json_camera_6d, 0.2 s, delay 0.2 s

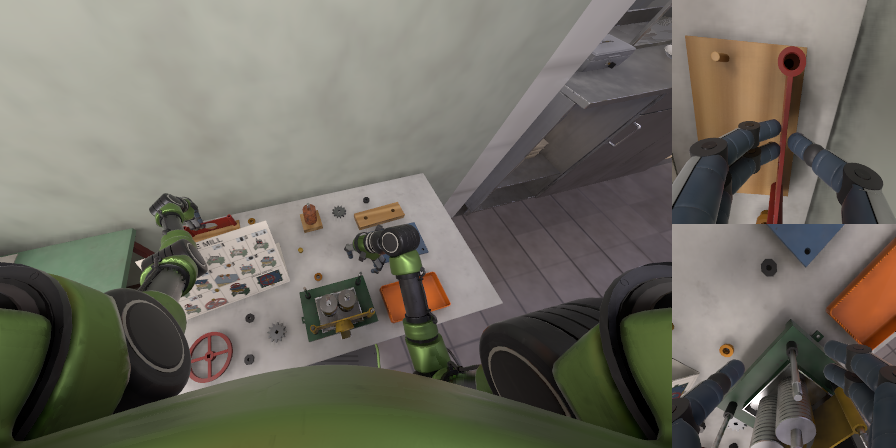R 90 126 773, -2 52 86, 88 41 -23, 71, tips 0 -45 145, 12 44 147, -12 44 147. L -597 -2 1007, 0 50 86, -32 -82 48, 6, tips 0 12 145, 12 -11 147, -12 -10 147. Base. Head 0 60. Camera 954, 0 -50 -87
{"right": {"position": [0.090, 0.126, 0.773], "rotation": [0.466, -0.753, 0.465, 0.885, 0.407, -0.228], "gripper": 0.071, "thumb": [0.000, -0.045, 0.145], "index": [0.012, 0.044, 0.147], "middle": [-0.012, 0.044, 0.147]}, "left": {"position": [-0.597, -0.002, 1.007], "rotation": [-0.949, 0.274, -0.157, -0.315, -0.820, 0.477], "gripper": 0.006, "thumb": [0.000, 0.012, 0.145], "index": [0.012, -0.011, 0.147], "middle": [-0.012, -0.010, 0.147]}, "base": [0.000, 0.000, 0.000], "head": [-0.001, 1.046]}

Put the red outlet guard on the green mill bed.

{"right": {"position": [0.090, 0.126, 0.773], "rotation": [0.466, -0.753, 0.464, 0.885, 0.407, -0.227], "gripper": 0.073, "thumb": [0.000, -0.045, 0.145], "index": [0.012, 0.044, 0.147], "middle": [-0.012, 0.045, 0.147]}, "left": {"position": [-0.597, -0.002, 1.007], "rotation": [-0.949, 0.274, -0.157, -0.315, -0.820, 0.477], "gripper": 0.000, "thumb": [0.000, 0.005, 0.143], "index": [0.012, -0.002, 0.145], "middle": [-0.012, -0.003, 0.144]}, "base": [0.000, 0.000, 0.000], "head": [0.000, 1.046]}
